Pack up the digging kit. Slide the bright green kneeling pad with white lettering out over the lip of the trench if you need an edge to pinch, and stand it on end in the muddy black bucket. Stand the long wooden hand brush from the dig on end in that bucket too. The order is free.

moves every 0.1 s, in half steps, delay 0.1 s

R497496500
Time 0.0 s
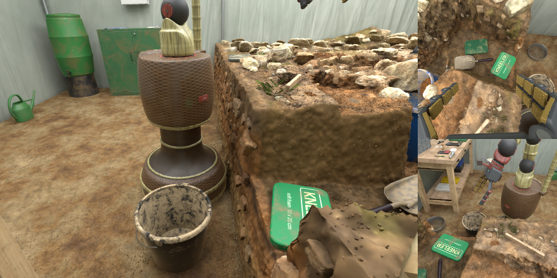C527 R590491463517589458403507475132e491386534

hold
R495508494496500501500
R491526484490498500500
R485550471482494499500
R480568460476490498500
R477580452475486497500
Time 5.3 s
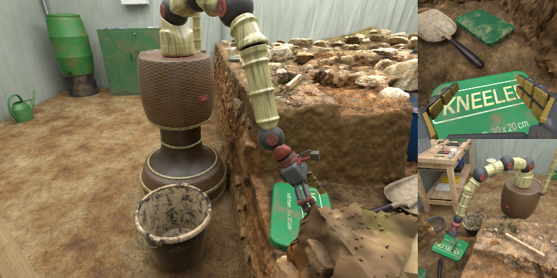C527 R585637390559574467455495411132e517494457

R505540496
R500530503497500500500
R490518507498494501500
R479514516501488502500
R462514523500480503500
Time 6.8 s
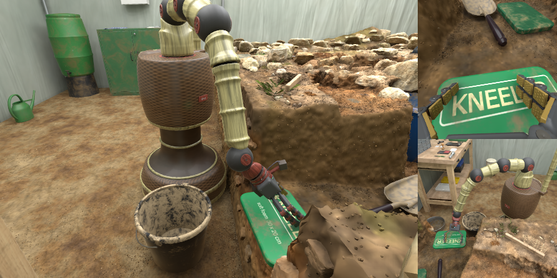C527 R565645400569573498504494400132e499503448

hold
hold
R491490512
R488468511500500500490
R483448508506508495460
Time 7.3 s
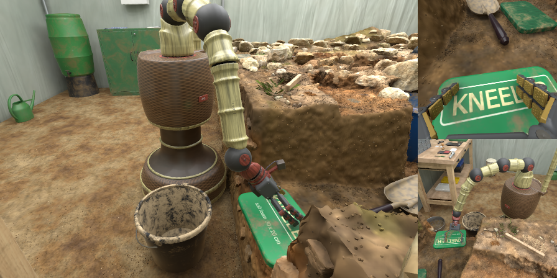C527 R563645401568573500506494400132e498501447

R474438502514516492460
R464444509522522489460
R464450512524526485500
R464454515524528485500
R464456519524528485460
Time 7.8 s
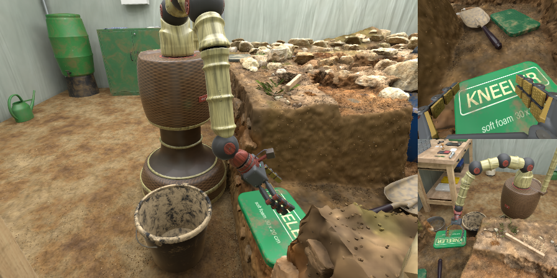C527 R556632403574568497489508401127e492489445

R463456521524526485461
R462458523524526485500
R461462522524526485500
R461468525524526485500
R459474526522526483500
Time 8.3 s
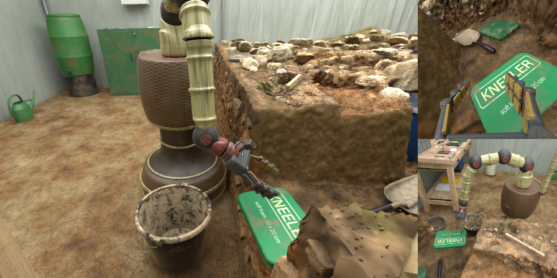C527 R546622408581559491467531411083e483480444

R461478527522526483500
R461484527524526482500
R461488527524526482500
R460496530523526480500
R459500529521526482500
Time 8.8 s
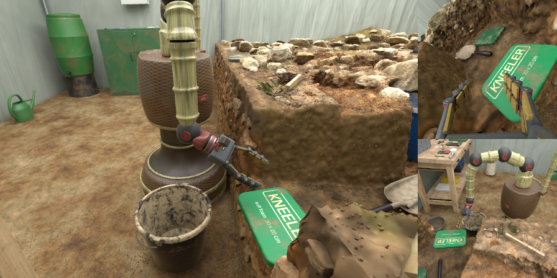C527 R535617415585549482454554430080e474480443

R460508530523526480500
R462510526522526479500
R465518529522524479500e470556487
R467522525519524478500
R468530524520524477500
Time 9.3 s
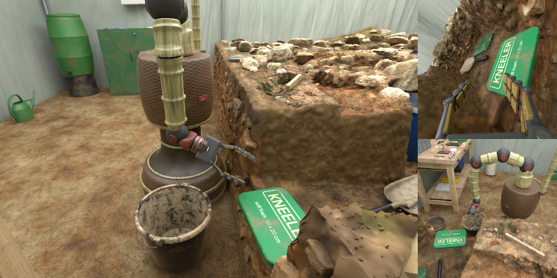C527 R525619422588538470452575454081e465489442

R468532521520524477500
R470536520519524476500
R473540518519526476500
R476546515519524476500
R477546512516524475500
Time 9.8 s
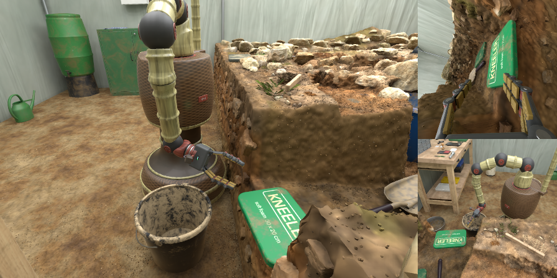C527 R517629427586526456463591480081e458508443

R478548511516524475500
R483550510518524474500
R486550505516522475500
R488546504514520479500
R491534502511516484500
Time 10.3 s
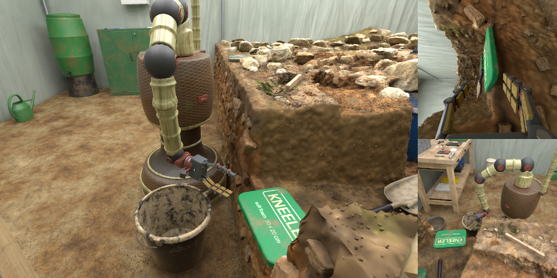C527 R512643429580514442483599500081e457531450

R494522502507512490500
hold
R498500501
hold
R500498503500500500500
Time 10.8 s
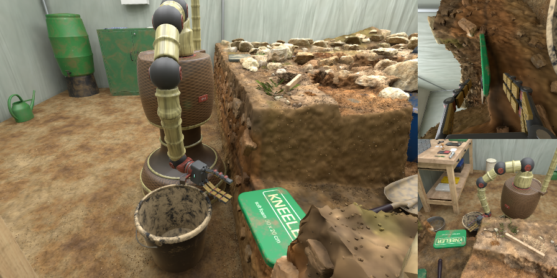C527 R511649430576510436492599507081e459539454

R503496500
R516494491
R528490481500500500482
R541492471
R548496464
R550500460
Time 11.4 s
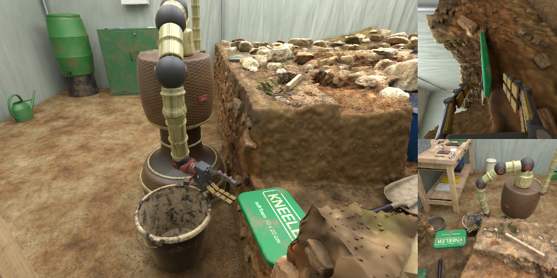C527 R516648426576510436492599507081e465538453

R547500462
R538500471
R527500479
R513498490
hold
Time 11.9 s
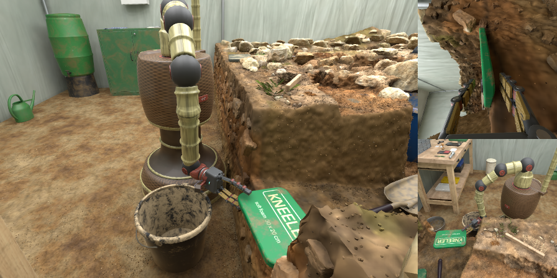C527 R527649417576510436492599507063e476538454

hold
R500498503500500500460
R501498502500498500460
R501496502500498500460
R498496501
